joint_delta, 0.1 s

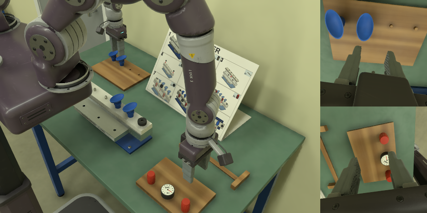R joints 64 36 34 99 1 11 -155, 211 -495 173, 0 0 -100, -100 0 0, 50. L joints 3 59 32 59 1 31 -9, 520 209 113, -1 -1 -100, -9 -100 1, 43. Torso joints 936. Base. Camera -219 -786 838, 54 53 -65, 70 -71 0

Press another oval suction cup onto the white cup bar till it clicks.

R500501500499499500500500 L520573459432492533484500 B500500500
